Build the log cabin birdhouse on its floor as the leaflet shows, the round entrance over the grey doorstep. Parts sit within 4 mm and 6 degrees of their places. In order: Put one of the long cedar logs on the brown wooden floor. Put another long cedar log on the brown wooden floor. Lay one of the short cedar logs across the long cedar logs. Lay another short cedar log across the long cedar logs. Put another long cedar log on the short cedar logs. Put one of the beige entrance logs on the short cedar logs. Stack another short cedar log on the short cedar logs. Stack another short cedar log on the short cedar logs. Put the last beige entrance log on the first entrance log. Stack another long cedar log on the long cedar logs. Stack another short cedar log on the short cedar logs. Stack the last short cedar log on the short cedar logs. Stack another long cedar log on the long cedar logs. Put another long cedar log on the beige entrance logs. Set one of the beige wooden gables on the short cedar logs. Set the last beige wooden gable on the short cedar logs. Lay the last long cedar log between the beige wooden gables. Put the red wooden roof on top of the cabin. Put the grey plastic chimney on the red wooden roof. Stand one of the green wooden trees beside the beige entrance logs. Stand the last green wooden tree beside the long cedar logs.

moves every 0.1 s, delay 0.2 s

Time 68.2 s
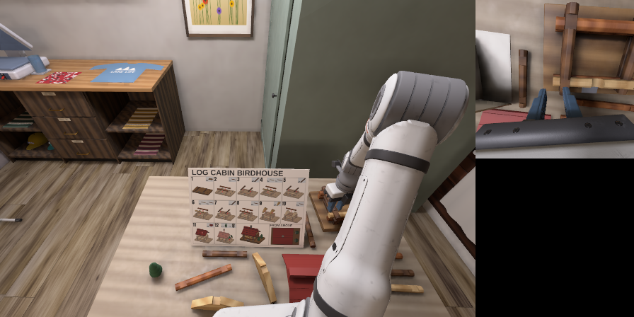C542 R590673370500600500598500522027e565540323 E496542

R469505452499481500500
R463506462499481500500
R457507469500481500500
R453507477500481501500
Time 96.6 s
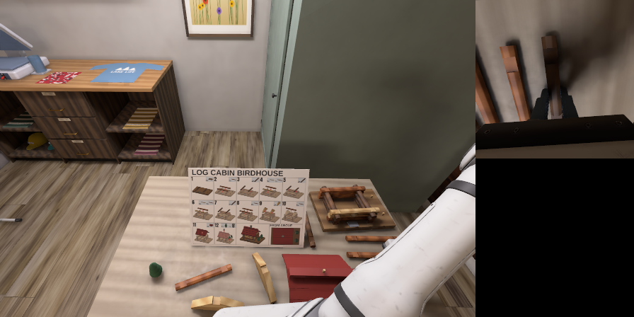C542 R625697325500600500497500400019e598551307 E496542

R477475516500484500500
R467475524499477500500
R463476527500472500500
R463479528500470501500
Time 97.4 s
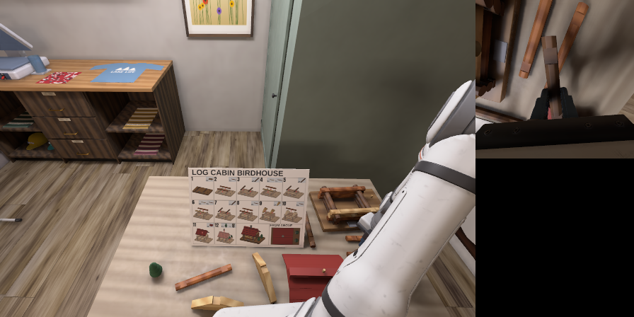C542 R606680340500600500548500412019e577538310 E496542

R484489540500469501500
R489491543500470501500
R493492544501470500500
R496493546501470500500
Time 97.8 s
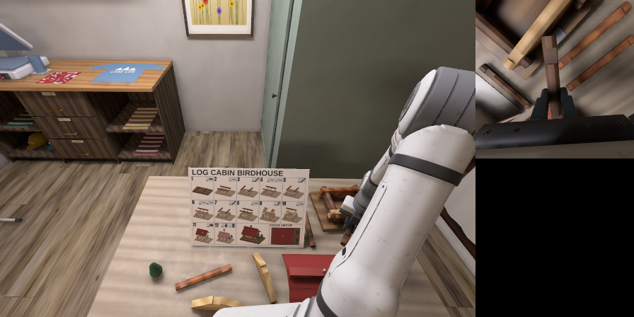C542 R597674355500600499582499443019e569536315 E496542

R498494548500471500500
R500497545500475500500
R501501539501481500500
R501504526501487500500
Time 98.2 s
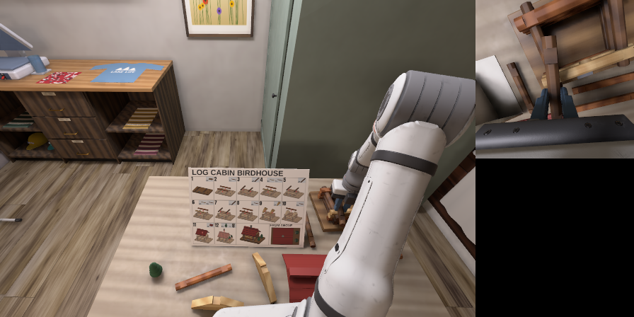C542 R595671374500600499598500483019e566540323 E496542

R501506514500492500500
R500504506
hold
R500499499501500500500
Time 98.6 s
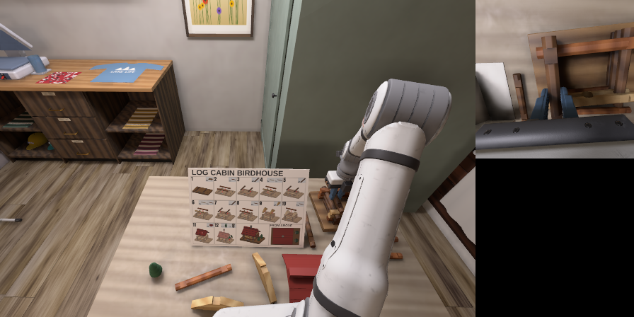C542 R595672386500600500600500504019e566546329 E496542

hold
hold
R500506500
R500513500
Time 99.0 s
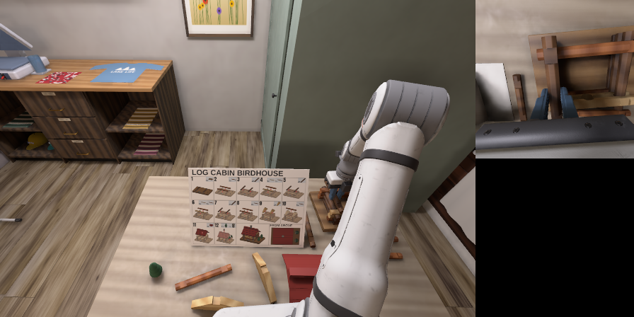C542 R595673386500600500600500505019e566546329 E496542

R500514500
R500511500
R500507500
R500504500
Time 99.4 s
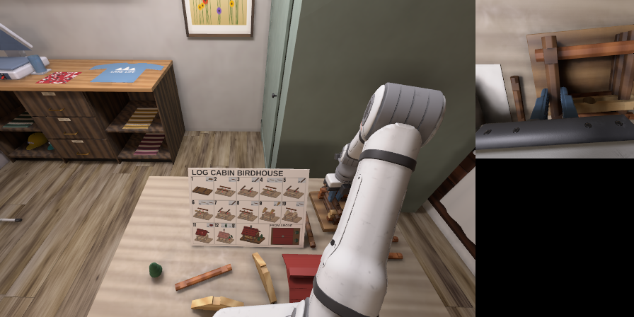C542 R595677386500600500600500505019e567548331 E496542

R500502500
hold
hold
hold
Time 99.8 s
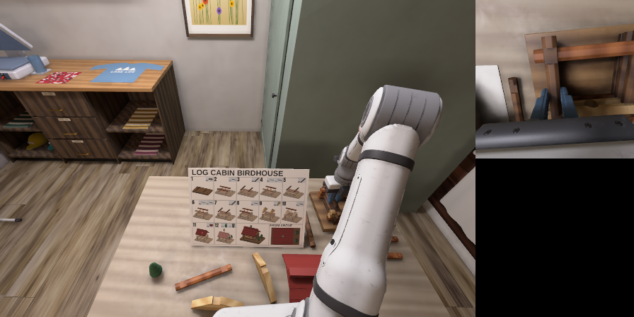C542 R595679386500600500600500505019e568549332 E496542

R500500499500500500517
hold
hold
hold
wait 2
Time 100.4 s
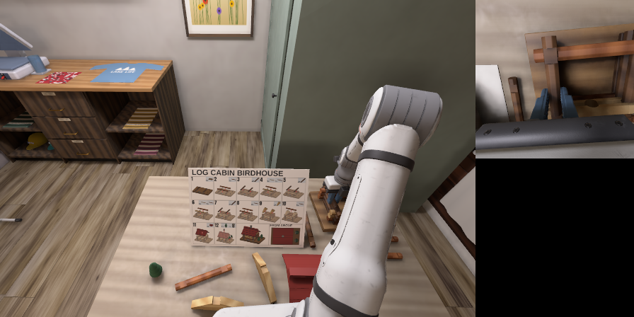C542 R595679386500600500600500505019e568549332 E496542

hold
hold
R500494500
R500485500
R500469500
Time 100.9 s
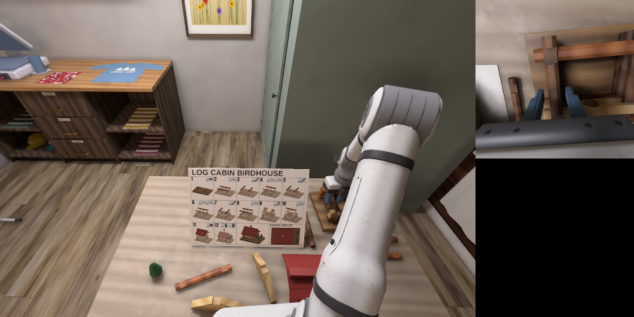C542 R595679386500600500600500505036e568549332 E496542

R499452501
R499441501
R499437499
R499437498
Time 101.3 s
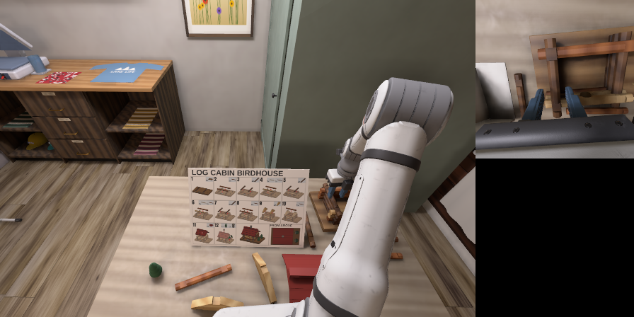C542 R595667386500600500600500505036e565543327 E496542

R498436499
R498441499
R500449500
R502462501
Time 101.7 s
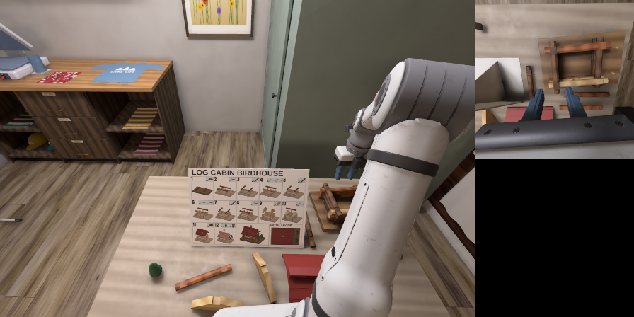C542 R595640386500600501600500505036e559533315 E496542

R502474501
R501485501
R500494500
hold
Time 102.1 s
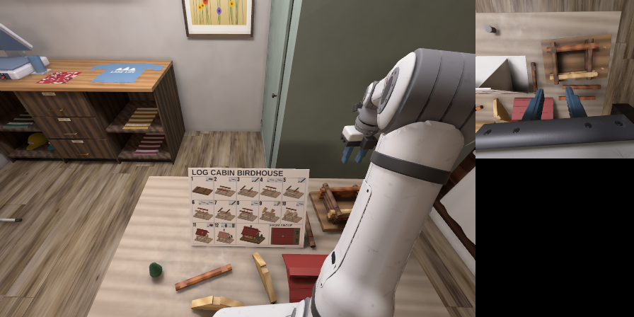C542 R595623386500600500600500505036e556529309 E496542

hold
R500500500
B497500504
B489500515
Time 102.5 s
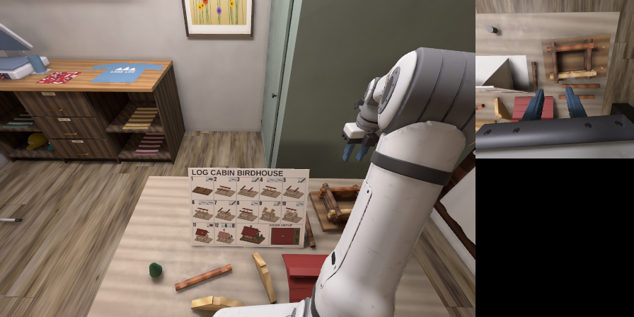C542 R595622386500600500600500505036e556529309 E496542

B477499533
R499498497 B466499553
R499499498 B458499568
R499500500 B452499582
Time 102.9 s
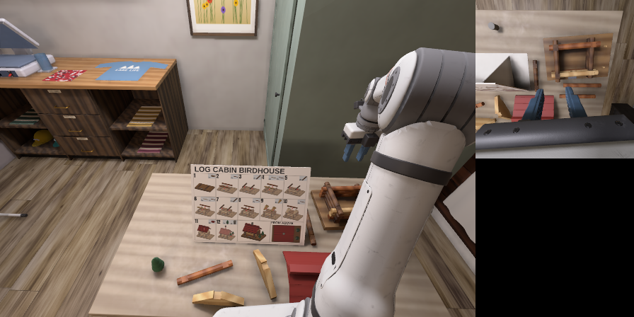C542 R595622386500600500600500505036e556529308 E496542

R498500501 B450498594
B451499598
B457500595
B464499589
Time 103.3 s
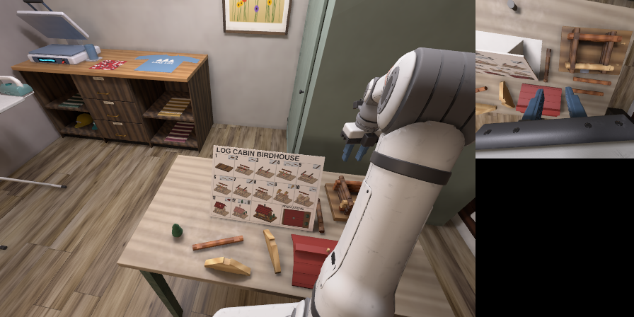C542 R595622386500600500600500505036e556529309 E496542

B474498576
B488498557
R500502502
R501502502
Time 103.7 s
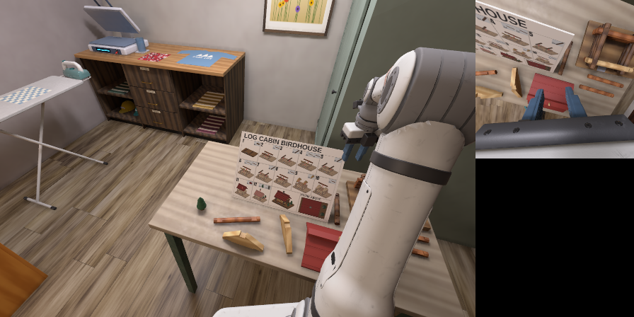C541 R594621387500600501600500505036e555529310 E496542

hold
R502498497
hold
hold
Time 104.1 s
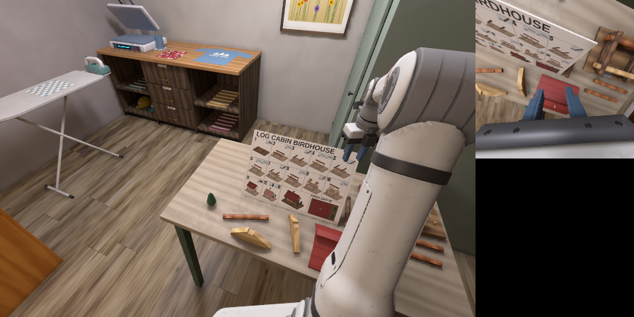C542 R595622386500600500600500505036e555529308 E496542

hold
hold
hold
hold
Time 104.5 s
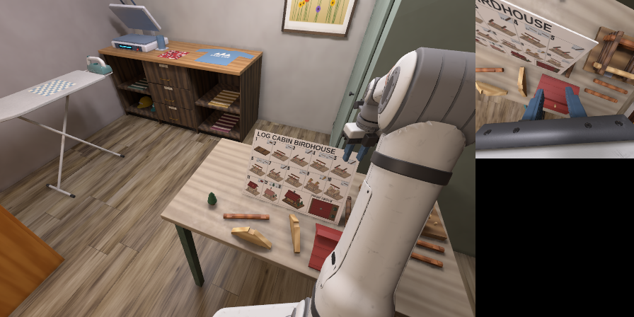C542 R595622386500600500600500505036e556529309 E496542

B500500501
B500500505
B500500513
B499500525
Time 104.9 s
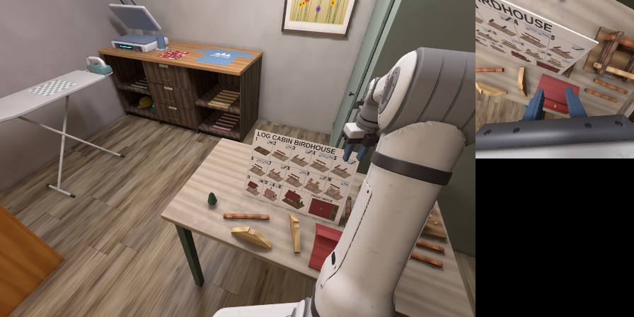C542 R595622386500600500600500505036e556529309 E496542

B499500536
R499500500 B500501546
R499500501 B500501557
R498500501 B500502568
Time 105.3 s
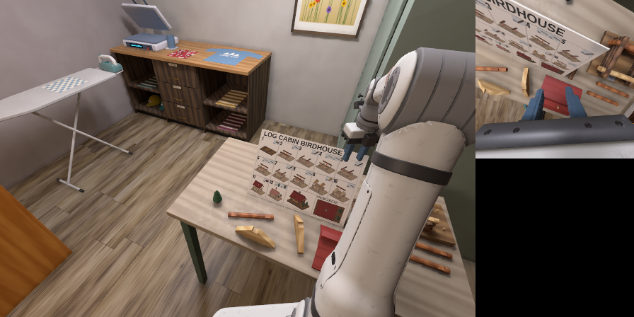C542 R595622386500600500600500505036e556529309 E496542

B500502577
B501503586
B501504596
R499500501 B500505604
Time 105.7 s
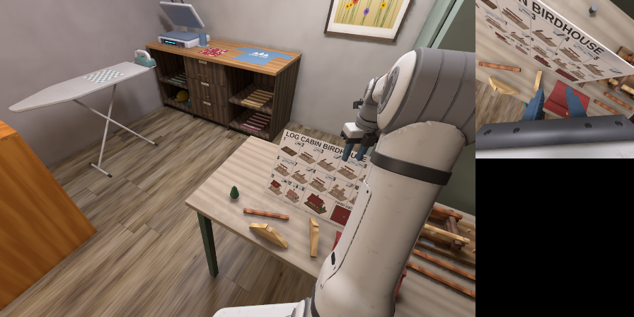C542 R594622386500600500600500505036e557529308 E496542

R499500500 B500506611
B501509613
R499500501500499500500 B502511616
B500509619
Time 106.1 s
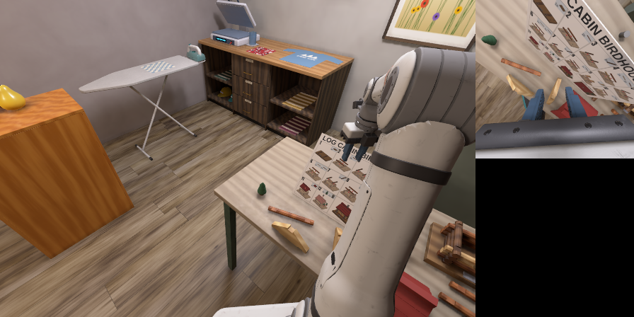C541 R594622386500600500600500505036e557529309 E496542

B499511620
B502517608
B501517602
B498515604
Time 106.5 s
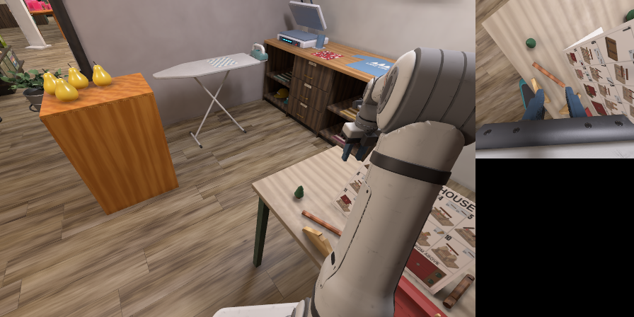C541 R594621387500600501600500506036e556529309 E496542

B499519600
B499524586
B496522585
B496523587
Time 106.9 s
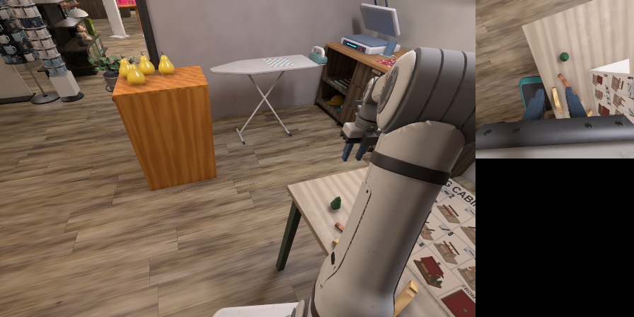C542 R594621386500600500600500506036e557529308 E496542

B500530569
B499530552
R501502501500501500500 B496527547
R508498493 B497530543
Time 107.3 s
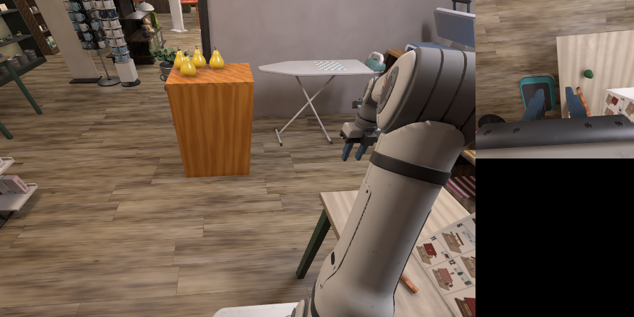C542 R595622386501600500600499506036e558528307 E496542

B497532534
B497532535
B498532532
R502499498
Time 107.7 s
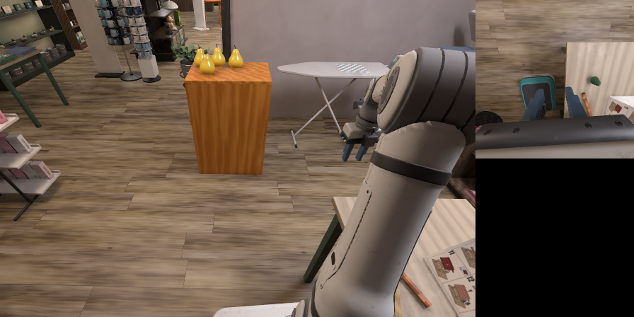C542 R595622386500600500600500505036e557529308 E496542

hold
hold
hold
hold
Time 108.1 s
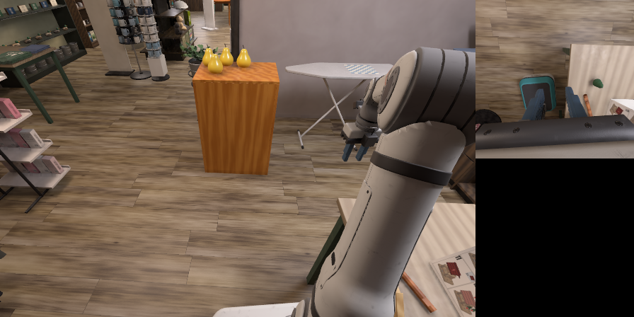C542 R595622386500600500600500505036e556529308 E496542

R500500499
R501500499
hold
hold
